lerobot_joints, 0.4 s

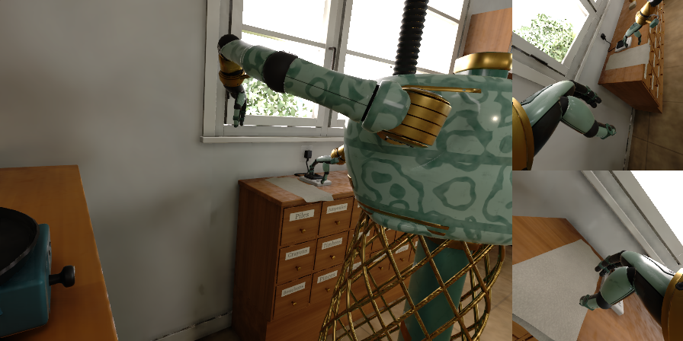R joints 48 125 66 129 -32 41 -38, 193 -472 821, 20 -17 -97, 70 -66 26, 53, tips 13 9 104, 17 75 105, 3 74 105. L joints 105 -7 101 41 114 77 146, 431 -103 1035, 0 1 -100, -9 100 1, 46, tips 13 -9 105, 17 -69 105, 3 -69 105. Torso joints 647. Camera 217 682 1088, 19 -96 -22, -98 -21 7
{"right_j1.pos": 47.6, "right_j2.pos": 125.1, "right_j3.pos": 66.5, "right_j4.pos": 129.2, "right_j5.pos": -31.8, "right_j6.pos": 40.9, "right_j7.pos": -37.8, "right_grip.pos": 65, "right_thumb_x.pos": 12.7, "right_thumb_y.pos": 9.1, "right_thumb_z.pos": 104.4, "right_index_x.pos": 17.4, "right_index_y.pos": 74.6, "right_index_z.pos": 105.1, "right_middle_x.pos": 3.2, "right_middle_y.pos": 73.8, "right_middle_z.pos": 105.0, "left_j1.pos": 105.4, "left_j2.pos": -6.8, "left_j3.pos": 101.3, "left_j4.pos": 41.3, "left_j5.pos": 113.8, "left_j6.pos": 76.8, "left_j7.pos": 145.9, "left_grip.pos": 58, "left_thumb_x.pos": 12.8, "left_thumb_y.pos": -9.5, "left_thumb_z.pos": 105.0, "left_index_x.pos": 17.4, "left_index_y.pos": -68.5, "left_index_z.pos": 105.3, "left_middle_x.pos": 3.4, "left_middle_y.pos": -68.5, "left_middle_z.pos": 105.0, "t1.pos": 646.7}

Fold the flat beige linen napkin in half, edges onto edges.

{"right_j1.pos": 61.6, "right_j2.pos": 128.5, "right_j3.pos": 40.9, "right_j4.pos": 127.6, "right_j5.pos": -63.5, "right_j6.pos": 56.8, "right_j7.pos": -26.2, "right_grip.pos": 47, "right_thumb_x.pos": 12.8, "right_thumb_y.pos": 14.5, "right_thumb_z.pos": 104.4, "right_index_x.pos": 17.3, "right_index_y.pos": 63.8, "right_index_z.pos": 105.3, "right_middle_x.pos": 3.2, "right_middle_y.pos": 64.6, "right_middle_z.pos": 105.0, "left_j1.pos": 105.3, "left_j2.pos": -7.0, "left_j3.pos": 101.3, "left_j4.pos": 40.9, "left_j5.pos": 113.8, "left_j6.pos": 76.9, "left_j7.pos": 145.7, "left_grip.pos": 57, "left_thumb_x.pos": 13.0, "left_thumb_y.pos": -9.6, "left_thumb_z.pos": 105.0, "left_index_x.pos": 17.4, "left_index_y.pos": -68.4, "left_index_z.pos": 105.3, "left_middle_x.pos": 3.4, "left_middle_y.pos": -69.4, "left_middle_z.pos": 105.5, "t1.pos": 646.7}
